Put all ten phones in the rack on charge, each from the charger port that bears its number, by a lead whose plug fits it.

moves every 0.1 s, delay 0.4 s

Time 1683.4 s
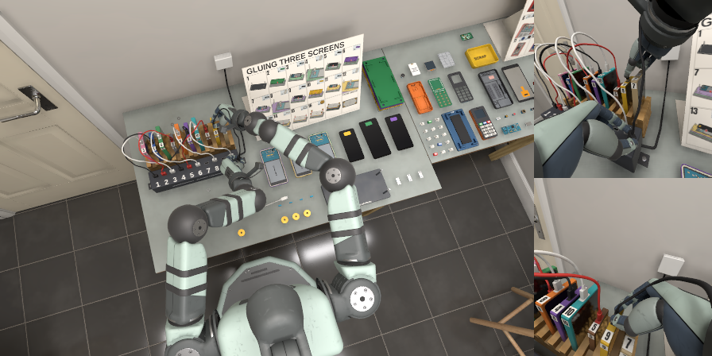C574 R463770374440578482473502596000t511531604i513547605m506538553r492536547e551715313 L483785348528576559590501457004t512473605i514450606m506462553r492464547e461702279

L478493485499504500500
L473493484499506501500
L471494485499506501500
L470495487499506500500
L469497488499506500500
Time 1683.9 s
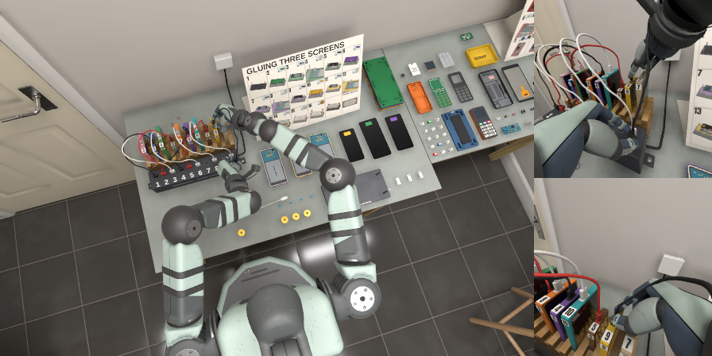C574 R463770374440578482473502596000t511531604i514546605m506538552r492536547e551715313 L478783344530576558589501454004t512473605i514450606m506462553r492464547e454698277

L468499489499506500500
L468499491499506500500
Rt504512496i502490496 L468501492499506500500
Rt502512496i502489496 L469502493499506501500
L471504494499506501500
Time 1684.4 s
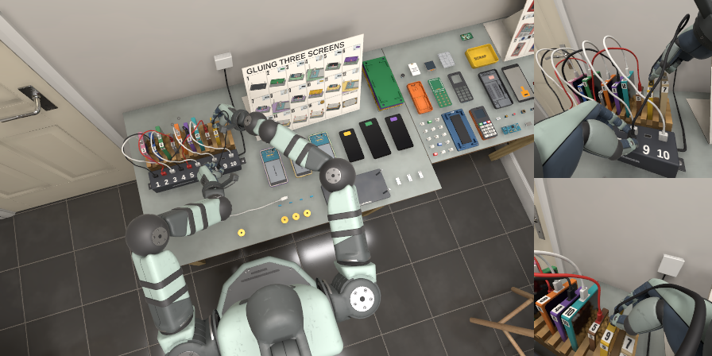C574 R463770374440578482473502596000t512531604i514546605m506538552r492536547e551715313 L465781338534577554584501445004t512473605i514450606m506462553r492464547e440693271

R501499499 L474504495500505500500
L479504497500504500500
L484503498500503501500
L492501499
hold
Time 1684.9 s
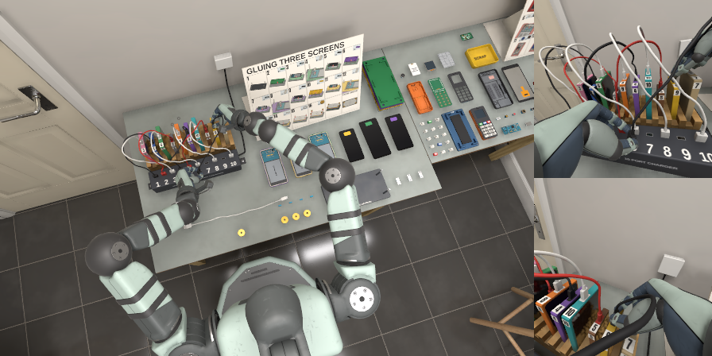C574 R463770374440578482473502596000t512531604i514546605m506538552r492536547e551715313 L448782334539578548578500437004t512473605i514450606m506462553r492464547e421693261

hold
hold
hold
L501500499
L502500500
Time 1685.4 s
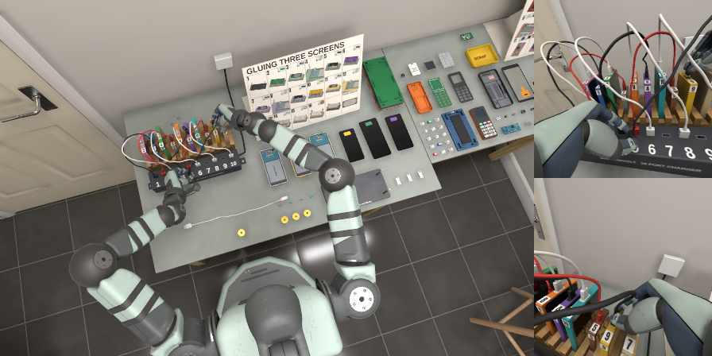C574 R463770374440578482473502596000t512531604i514546605m506538552r492536547e551715313 L441784334541578547575501434004t512473605i514450606m506462553r492464547e414695256

hold
hold
hold
R501499498t502511496i502490496
R502499498t502510497
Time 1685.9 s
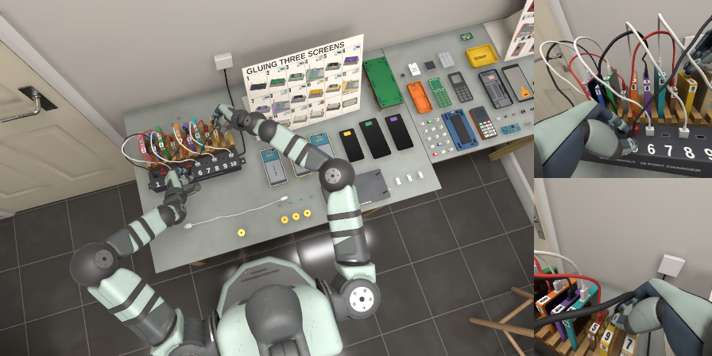C574 R463770374440578482473502596000t512531604i514546605m506538552r492536547e551715313 L442784334541578547575501434004t512473605i514450606m506462553r492464547e414695257

Ri501491497
Rt501509497i500492497
R501498498t502509497
hold
Rt502508497
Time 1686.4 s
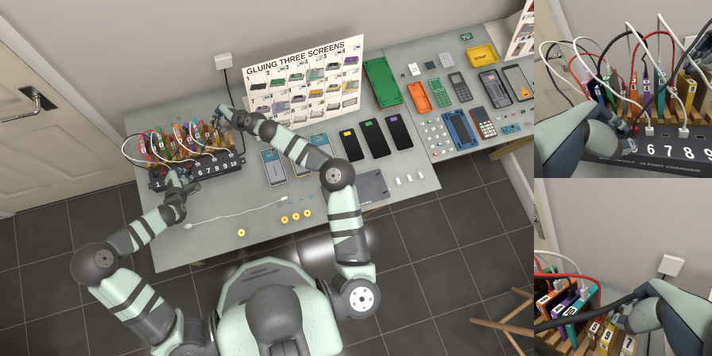C574 R463770374440578482473502596000t512531604i515546605m506538552r492536547e552715313 L442784334541578547575501434004t512473605i514450606m506462553r492464547e414695257

hold
hold
hold
hold
R502500499
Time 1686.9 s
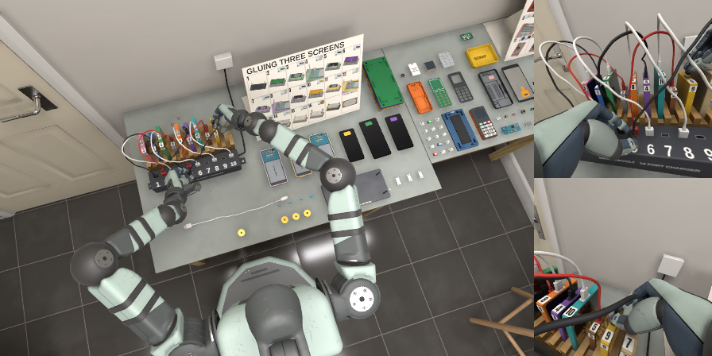C574 R463770374440578482473502596000t512531604i514547605m506538552r492536547e552715313 L442784334541578547575501434004t512473605i514450606m506462553r492464547e414695257

hold
hold
R501499498
hold
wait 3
R500499499
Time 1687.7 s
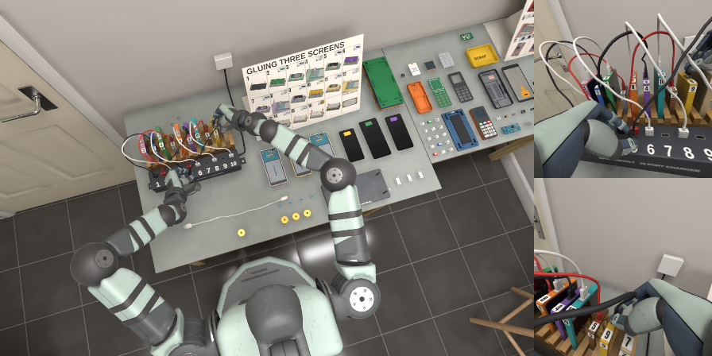C574 R464770373440578482473502596000t512531604i514547605m506538552r492536547e552715313 L442784334541578547575501434004t512473605i514450606m506462553r492464547e414695257

hold
hold
R501500499
hold
R501501499
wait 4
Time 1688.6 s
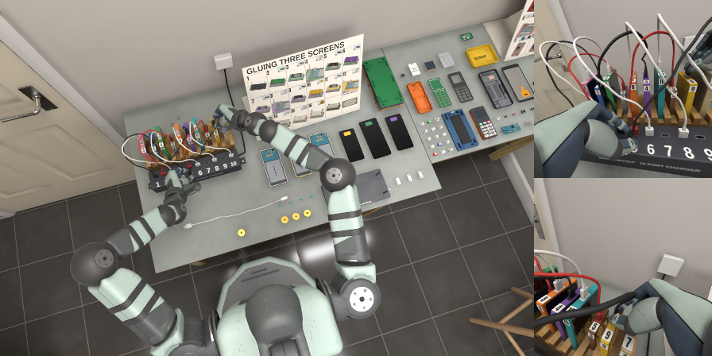C574 R463770374440578482473502596000t512531604i514547605m506538552r492536547e552715313 L442784334541578547575501434004t512473605i514450606m506462553r492464547e414695257

R500500499
hold
hold
hold
Rt500508498
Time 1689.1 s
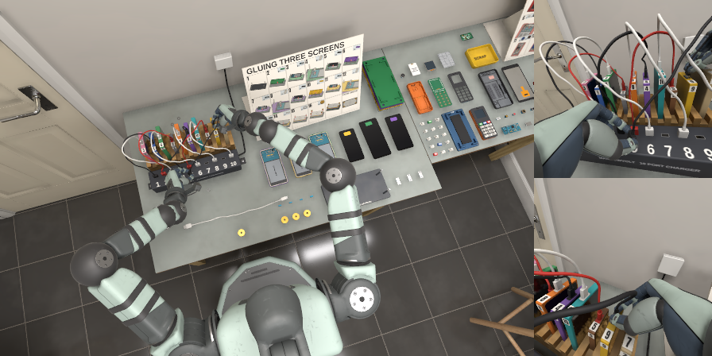C574 R463770374440578482473502596000t512531604i514547605m506538552r492536547e552715313 L442784334541578547575501434004t512473605i514450606m506462553r492464547e414695257

Rt501511497i502489496
R501501498t501512496i502488495
R501502499
R501503499
R501503499
hold
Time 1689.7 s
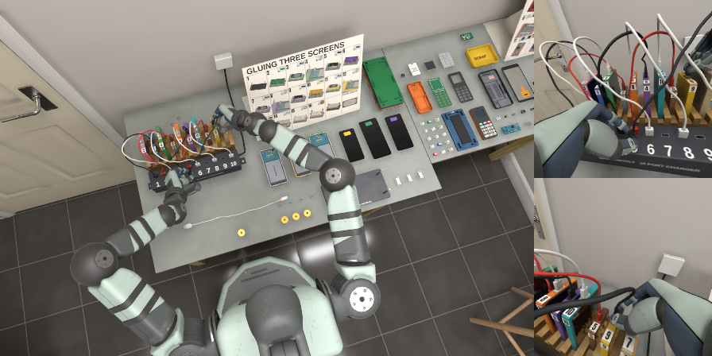C574 R463771374440578482473502596000t512531604i514546605m506538552r492536547e552715313 L442784334541578547575501434004t512473605i514450606m506462553r492464547e414695257

R501504499
hold
hold
hold
hold
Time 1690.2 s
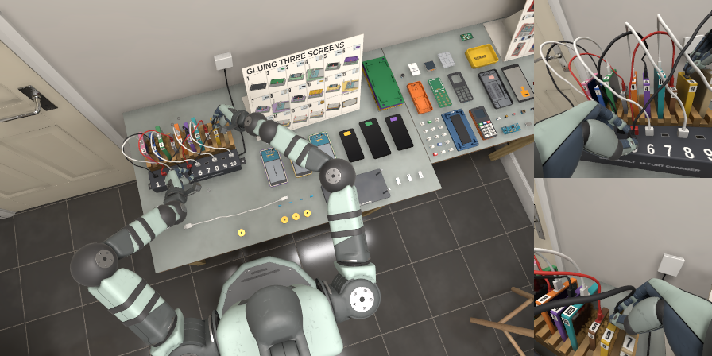C574 R463771374440578482473502596000t512531604i514546605m506538552r492536547e552716313 L442784334541578547575501434004t512473605i514450606m506462553r492464547e414695257

R501504499
hold
Rt499512495
R501504498
hold
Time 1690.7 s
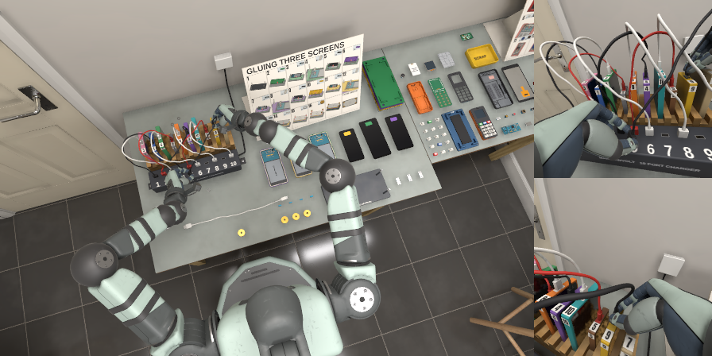C574 R463771374440578482473502596000t513531604i514546605m506538552r492536547e552716313 L442784334541578547575501434004t512473605i514450606m506462553r492464547e414695257

hold
hold
Rt499511497i502489496
R502502499
R502501499t499510497i502490496
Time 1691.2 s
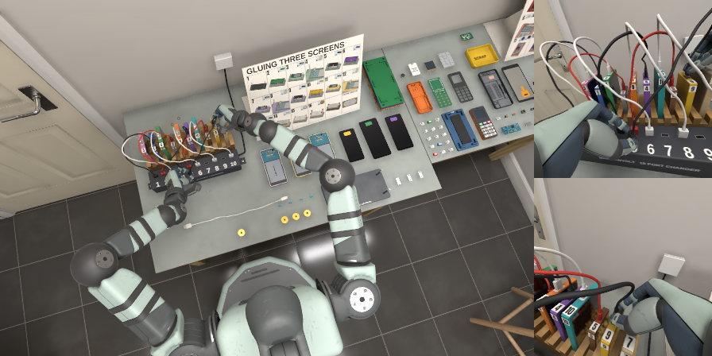C574 R463771374440578482473502596000t513532604i514546605m506538552r492536547e552716313 L442784334541578547575501434004t512473605i514450606m506462553r492464547e414695257

Rt499509497
R501501499
R501500498i501491497
hold
R501500499
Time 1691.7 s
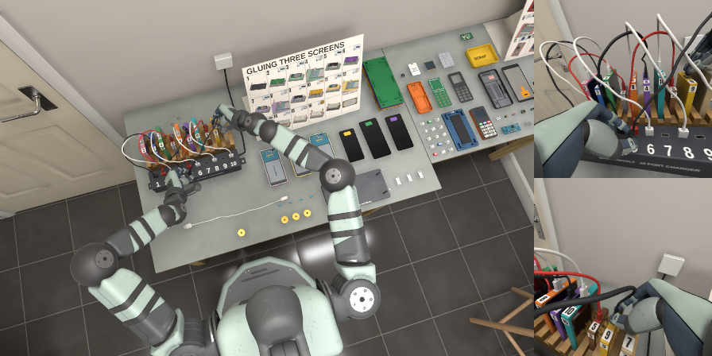C574 R463771374440578482473502596000t512531604i514546605m506538552r492536547e552716313 L442784334541578547575501434004t512473605i514450606m506462553r492464547e414695257

hold
hold
Rt500509497
hold
hold
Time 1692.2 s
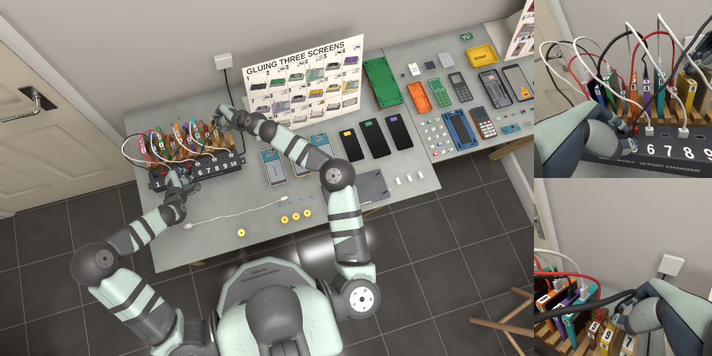C574 R463771374440578482473502596000t511531604i514546605m506538552r492536547e552716313 L442784334541578547575501434004t512473605i514450606m506462553r492464547e414695257

R501500499
hold
hold
R501500499500501500500
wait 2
R501500500
R501500500500501500500
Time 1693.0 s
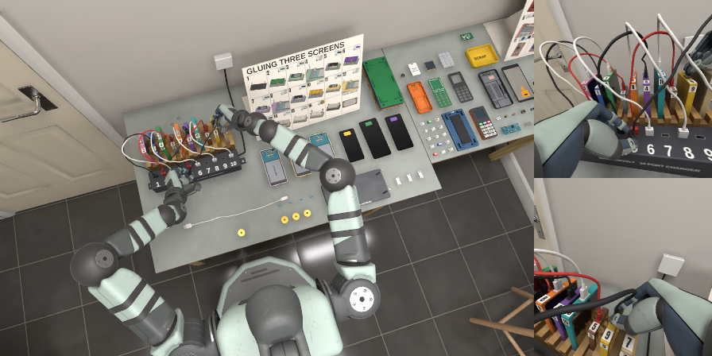C574 R463771374440578482473502596000t511531604i514546605m506538552r492536547e552715313 L442784334541578547575501434004t512473605i514450606m506462553r492464547e414695257

hold
R501499499
hold
hold
R501500499500501500500
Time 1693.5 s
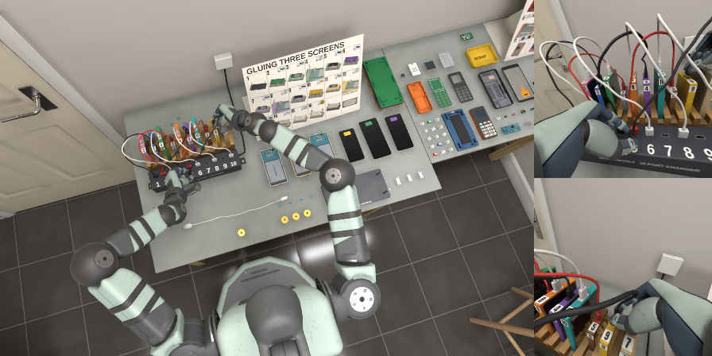C574 R464771374440578482475502597000t511531604i514546605m506538552r492536547e552715313 L442784334541578547575501434004t512473605i514450606m506462553r492464547e414695257

hold
hold
R501500500
hold
hold
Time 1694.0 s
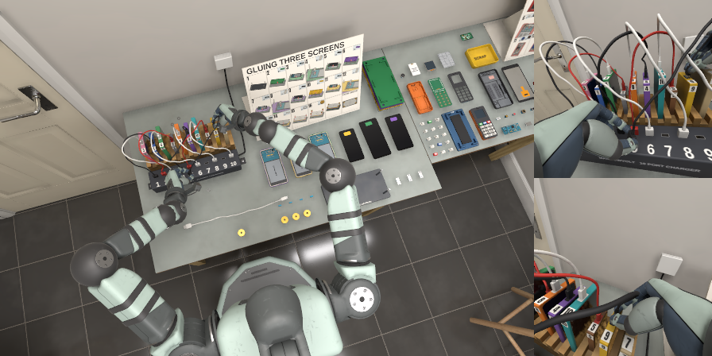C574 R464771374440578483475502597000t511531604i514546605m506538552r492536547e552715313 L442784334541578547575501434004t512473605i514450606m506462553r492464547e414695257

hold
hold
R501500499500501500500t501510497i502489496
R501500499500502500500t501511496
R500501498501503500500
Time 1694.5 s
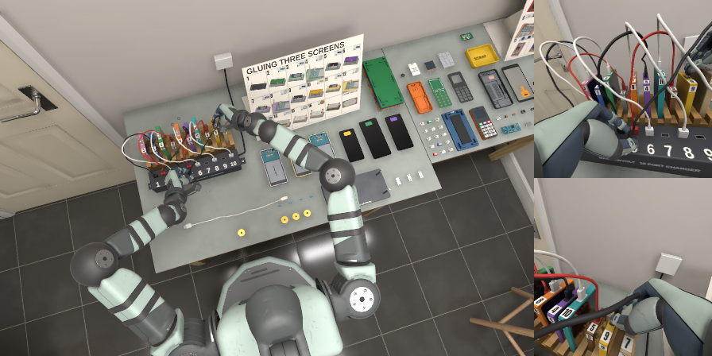C574 R464771374440578483476502597000t511531604i514547605m506538552r492536547e551715313 L442784334541578547575501434004t512473605i514450606m506462553r492464547e414695257

R500501498501503500500
R501501499500503500500
Ri501489495
R501501499500502500500
R500502498500503500500
R500502498500503500500
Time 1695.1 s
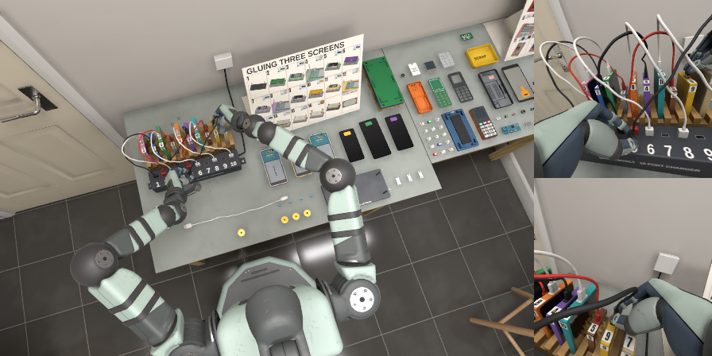C574 R464771374439578486480502598000t512532604i514546605m506538552r492536547e552715313 L442784334541578547575501434004t512473605i514450606m506462553r492464547e414695257

R500501498500503500500
R501501498500503500500
hold
R501502498500502500500
R500502498500503500500
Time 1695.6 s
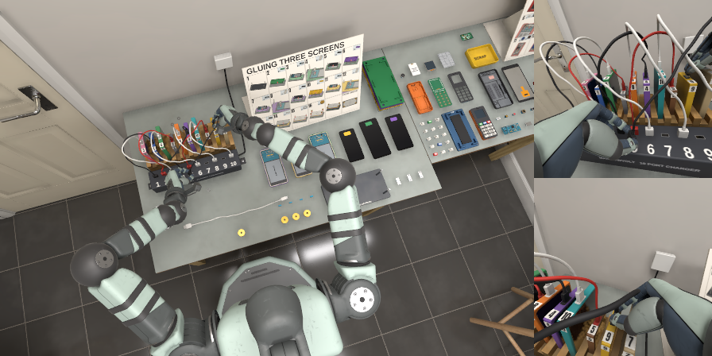C574 R464771374438578489484502599000t512531604i514546605m506538552r492536547e551715313 L442784334541578547575501434004t512473605i514450606m506462553r492464547e414695257

R500501498500503499500
R500501498500503499500
R501502499500503500500
R501502498500503500500
hold
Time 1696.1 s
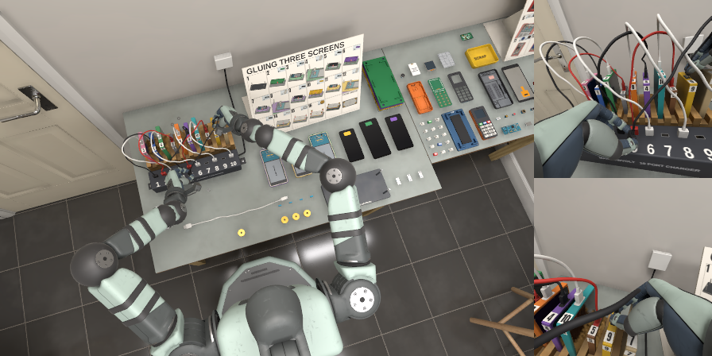C574 R463771374438578492489502599000t512532604i514546605m506538552r492536547e551714313 L442784334541578547575501434004t512473605i514450606m506462553r492464547e414695257

hold
hold
hold
hold
hold
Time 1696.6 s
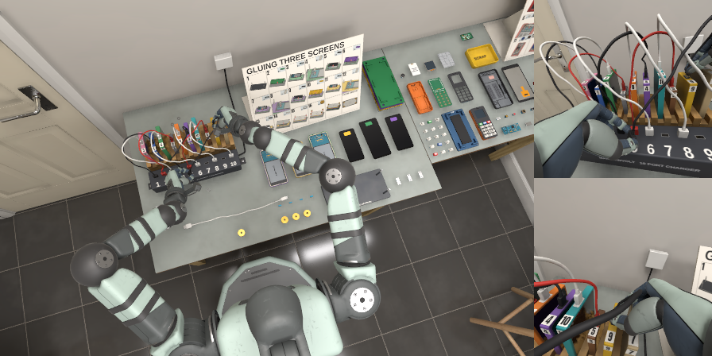C574 R463771374438578494493502600000t512532604i514546605m506538552r492536547e551714313 L442784334541578547575501434004t512473605i514450606m506462553r492464547e414695257

R501500499500499500500t501509497i502490496 Lt501488496i501510496
R501500499500498500500
R501500500500497500500i502491497
R501499500500497500500t501508498i501491497
R501498499500497500500
R501497499500497500500
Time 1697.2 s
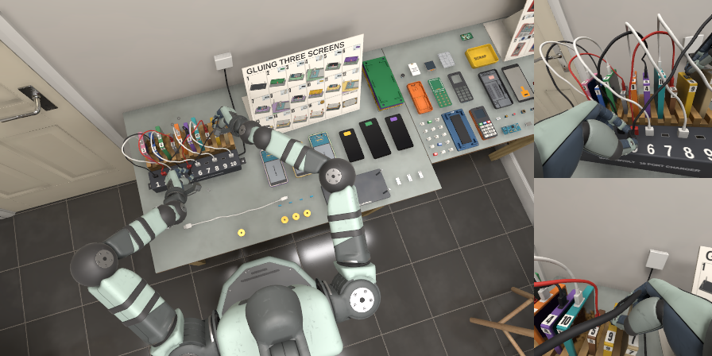C574 R463771374438578494492502600000t512531604i514546605m506538552r492536547e551714313 L442784334541578547575501434004t512473604i513450606m506462553r492464547e414695257

R500497499500497500500
R500497499501497500500t501509497i501492497
hold
hold
R501498499
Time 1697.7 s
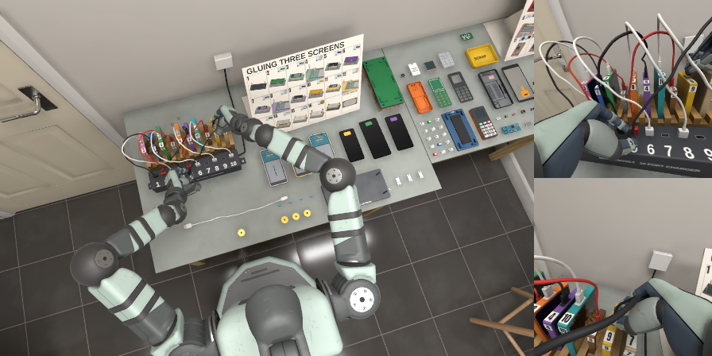C574 R464770374438578490487502599000t511531605i514546605m506538552r492536547e551714313 L442784334541578547575501434004t512472604i513449605m506462553r492464547e414695257

hold
hold
hold
L507499500499498500500
L514499502499496500500
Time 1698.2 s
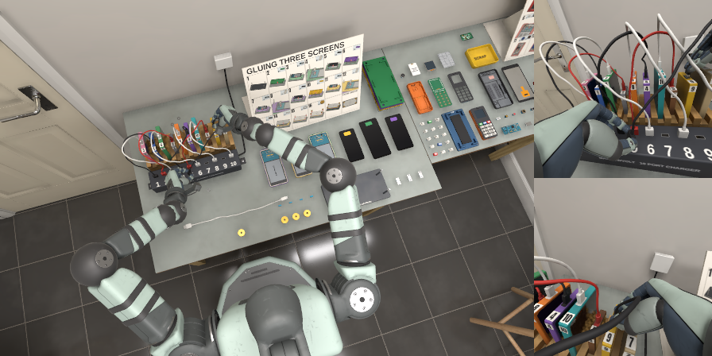C574 R463770374438578490485501599000t511531604i514546605m506538552r492536547e552713313 L442784334541578547575501434004t512472604i513449605m506462553r492464547e414695257

L523498503500493500500
L528497504500490500500
L530497505500489500500t502488497i502512496
L529497505500490500500
L524498503500492500500t502489497i502511497
L518498501500493500500
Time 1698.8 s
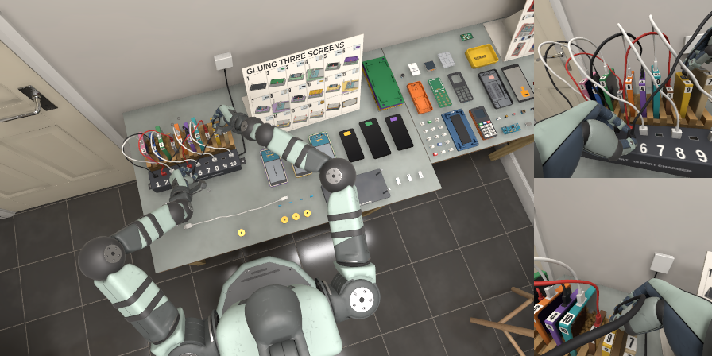C574 R463770374439578490485501599000t511531604i514546605m506538552r492536547e552713313 L448784335538579549579500439004t512472604i513449605m506462553r492464547e424693264

R500499498 L509499500t501489497
hold
L500499499
hold
hold
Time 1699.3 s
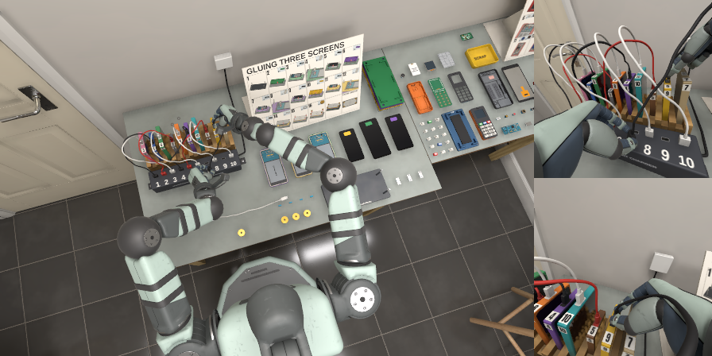C574 R464770374438578489485502599000t511531604i514546605m506538552r492536547e552713313 L460783338530579554588500452004t512472605i513449606m506462553r492464547e440694272

hold
L506500501
L512500504501499500500
L519501507
L524501509501498499500
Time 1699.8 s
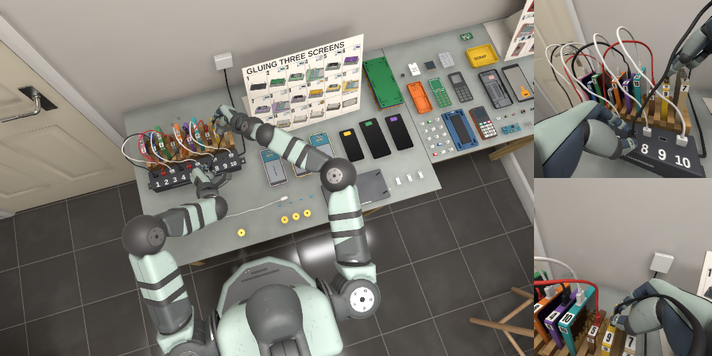C574 R464770374438578490485501599000t511531604i514546605m506538552r492536547e552713313 L460783338530579554588500452004t511472605i513449606m506462553r492464547e440694272

L530502511502498499500
L532502511502498499500
L532503510502498499500
L527502510
L522502507502499500500
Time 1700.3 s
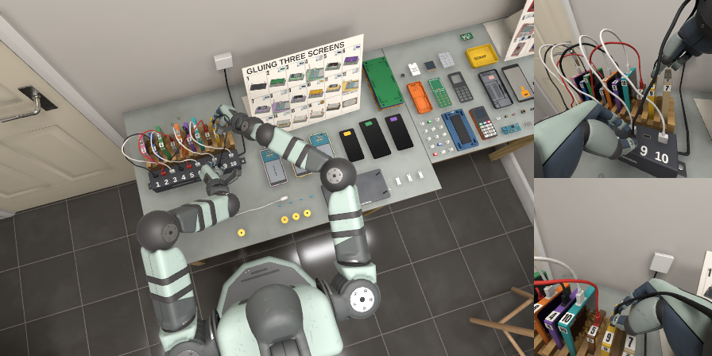C574 R464770374438578490485502599000t511531604i514546605m506538552r492536547e552713313 L470783342529577556589500454004t511472605i513449606m506462553r492464547e449697276

L515501505
L508500502501499500500
hold
hold
hold
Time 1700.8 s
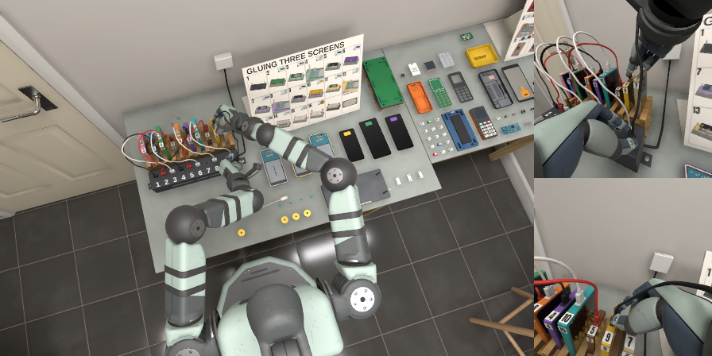C574 R464770374438578490485502599000t511531604i514546605m506538552r492536547e552713313 L482785347528576559590500456004t511472605i513449606m506462553r492464547e460701279

hold
hold
L499499499
L498499499
hold
Lt502489497
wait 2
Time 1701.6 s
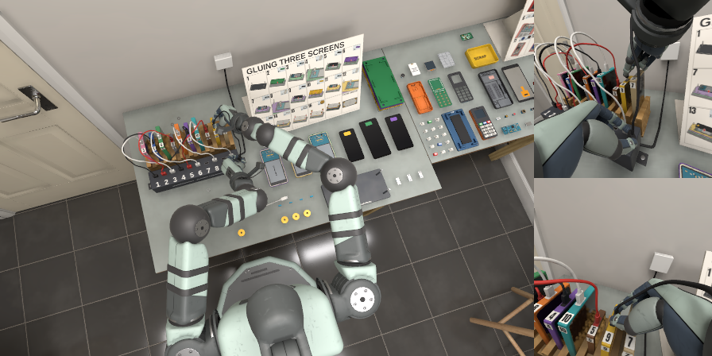C574 R464770374438578490485502599000t511531604i514546605m506538552r492536547e552713313 L483785348528576559590500457004t511472605i513449606m506462553r492464547e462702279

R500499498500502500500
R500499498500504500500
R499499498500504500500
R499499498500504500500
R499500498500505500500
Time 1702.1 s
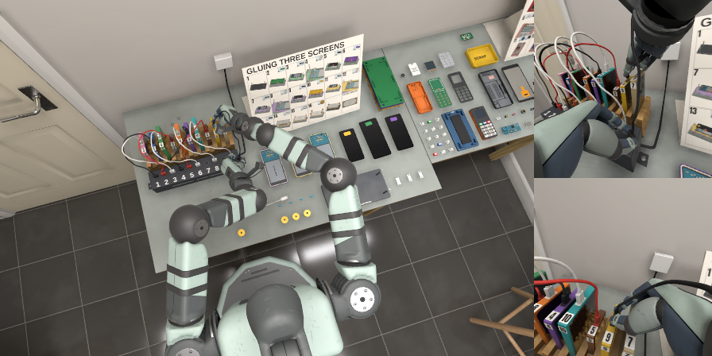C574 R464770374438578490486502599000t511531604i514546605m506538552r492536547e552713313 L483785348528576559590500457004t512472605i513449606m506462553r492464547e462702279

R500500498500505500500
R500500498500505500500
R500499498500505500500
hold
hold
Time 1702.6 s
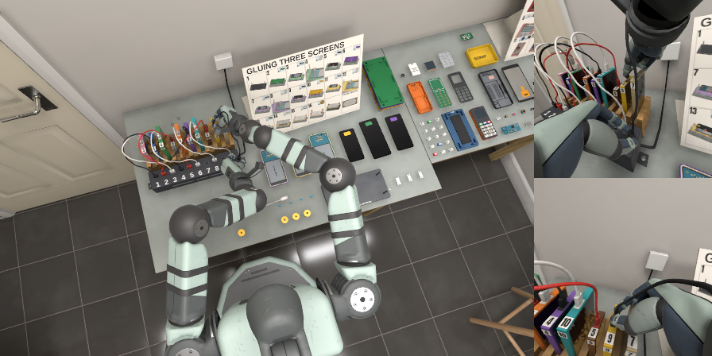C574 R463770374437578495494502600000t511531604i514546605m506538552r492536547e551713312 L483785348528576559590500457004t512472605i513449606m506462553r492464547e462702279

hold
hold
hold
R499499499
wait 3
R500500498
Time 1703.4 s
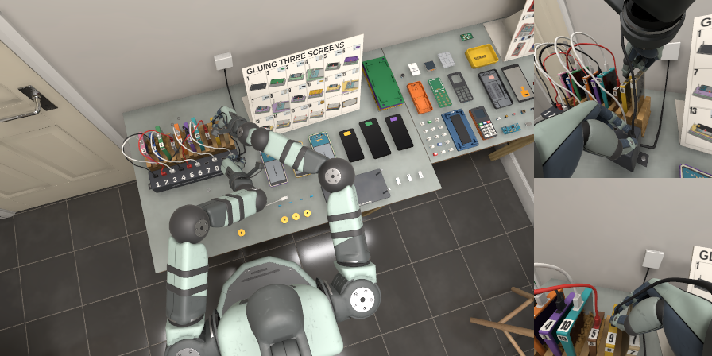C574 R463770374437578497498502600000t511531604i514546605m506538552r492536547e550712312 L483785348528576559590500457004t512472605i513449606m506462553r492464547e462702279

hold
R500500499
Rt503509497
hold
R500500498
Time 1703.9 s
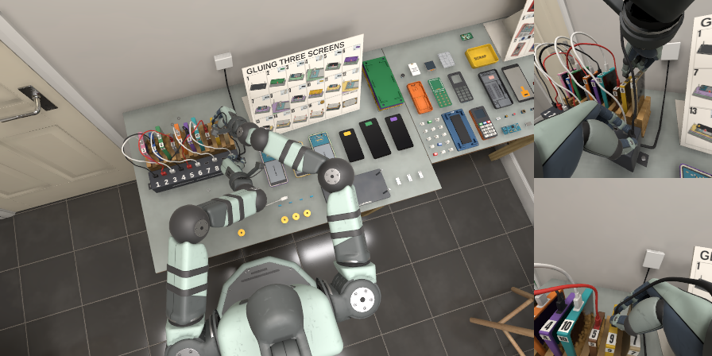C574 R463770374437578497498502600000t511531604i514546605m506538552r492536547e550712312 L483785348528576559590500457004t512472605i513449606m506462553r492464547e462702279

hold
R500501498
hold
R500501499
R500501499
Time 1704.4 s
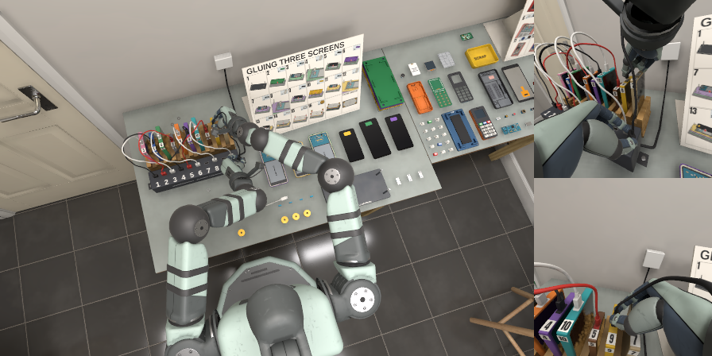C574 R463770374437578497498502600000t512531604i514546605m506538552r492536547e550713312 L483785348528576559590500457004t512472605i513449606m506462553r492464547e462702279

hold
hold
hold
Rt501511496i502490496
R500501499t501512496
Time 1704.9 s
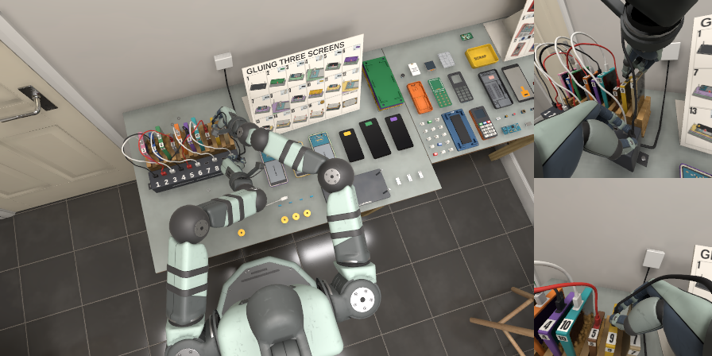C574 R463771374437578498498502600000t512531604i514546605m506538552r492536547e550713312 L483785348528575559590500457004t512472605i513449606m506462553r492464547e462702279

R500502499i502489496
hold
R500502499
hold
hold
R499502498 Lt503489497
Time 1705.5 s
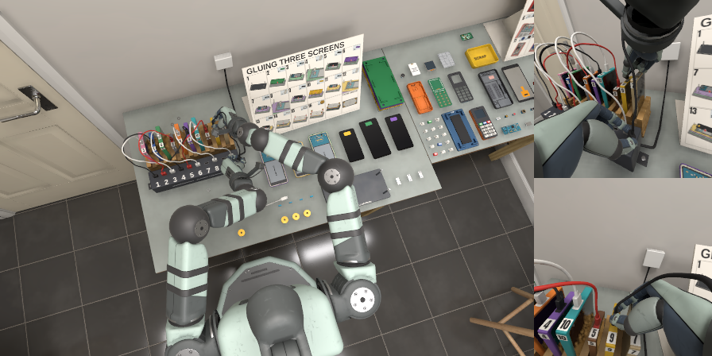C574 R463771374437578498498502600000t512531604i514546605m506538552r492536547e550713312 L483785348528575559590500457004t512472605i513449606m506462553r492464547e462702279

R499503498
hold
R500502499
hold
hold
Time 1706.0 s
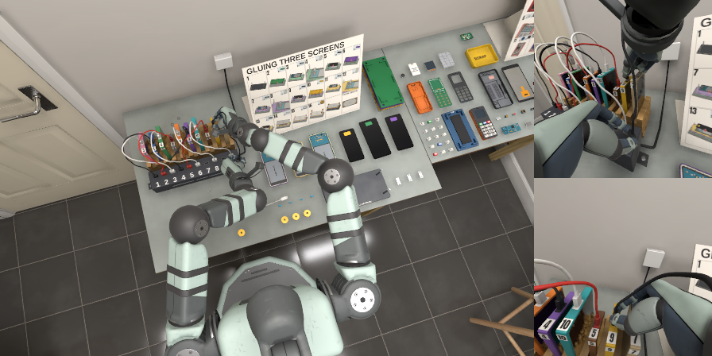C574 R463771374437578498498502600000t512531604i514546605m506538552r492536547e550713312 L483785348528575559590500457004t513472605i513449606m506462553r492464547e462702279

hold
R500502499500500499500
R500502499500500497500
R500502499500500496500
R499502498500500496500 Lt500489497
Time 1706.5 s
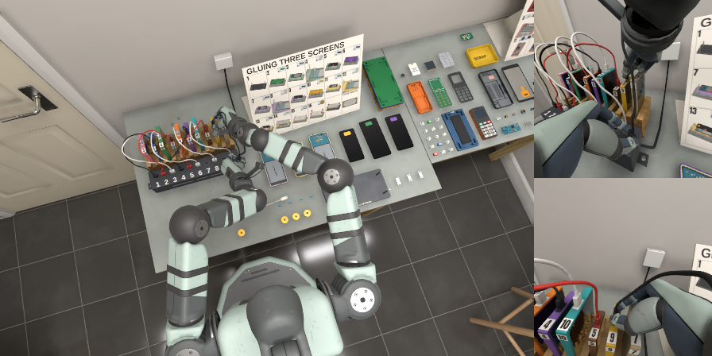C574 R463771374437578498498502600000t512531604i514546605m506538552r492536547e550713312 L483785348528575559590500457004t513472605i513449606m506462553r492464547e462702279

R499502499500500496500
R500502499500500496500t500511496
R500502499500500496500
R500502499500500496500
R500502499500500495500
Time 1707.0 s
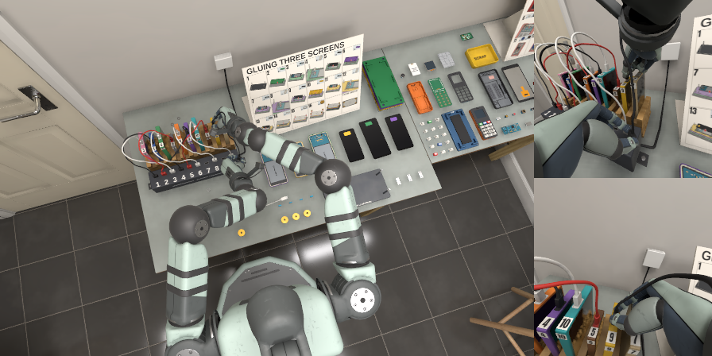C574 R463771374441581498499502600000t512531604i514546605m506538552r492536547e547712312 L483785348528575559590500457004t513472605i513449606m506462553r492464547e462702279

R500502499500500495500
R499502498500500496500
R500502499500500496500
R500502499500500496500
R500502499500500496500
